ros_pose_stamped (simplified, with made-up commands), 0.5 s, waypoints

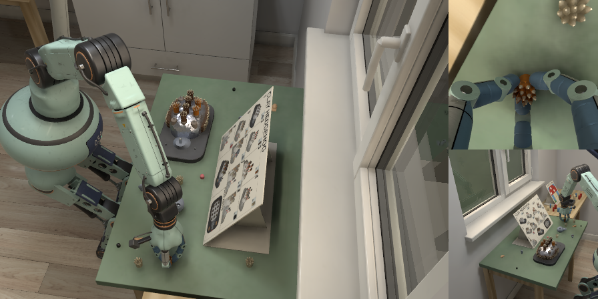R 380 -429 24, 3 -24 -97, -11 96 -25, 13, tips 0 -12 146, 14 8 146, -13 7 146. Base. Camera 583 -963 1210, -7 62 -78, 99 13 2
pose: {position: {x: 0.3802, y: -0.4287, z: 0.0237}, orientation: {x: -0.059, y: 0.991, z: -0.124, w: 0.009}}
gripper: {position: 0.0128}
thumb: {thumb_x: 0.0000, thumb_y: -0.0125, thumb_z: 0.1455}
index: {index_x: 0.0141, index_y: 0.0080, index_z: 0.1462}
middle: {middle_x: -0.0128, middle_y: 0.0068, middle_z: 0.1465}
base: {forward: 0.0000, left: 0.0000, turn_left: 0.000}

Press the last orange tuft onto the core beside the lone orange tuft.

pose: {position: {x: 0.3793, y: -0.4218, z: 0.0942}, orientation: {x: -0.059, y: 0.991, z: -0.124, w: 0.009}}
gripper: {position: 0.0000}
thumb: {thumb_x: 0.0000, thumb_y: 0.0042, thumb_z: 0.1361}
index: {index_x: -0.0095, index_y: -0.0052, index_z: 0.1305}
middle: {middle_x: 0.0107, middle_y: -0.0064, middle_z: 0.1303}
